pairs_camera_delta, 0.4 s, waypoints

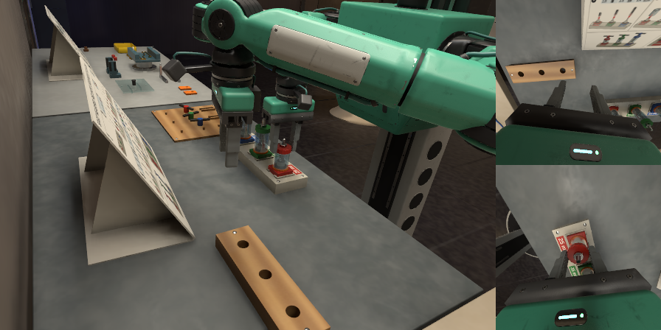R 86 -45 846, -7 88 48, -92 12 -37, 41. L -34 -23 599, -7 88 48, -22 -48 85, 49. Base. Camera 453, 7 -88 -48

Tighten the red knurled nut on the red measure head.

R: position x=-1 y=+0 z=+1 rotation rx=+0.1 ry=+0.3 rz=+0.2 grip=-40 | L: position x=+0 y=+0 z=+0 rotation rx=+0.1 ry=-0.6 rz=-0.1 | base forward=+0 left=+0 turn_left=+0.0
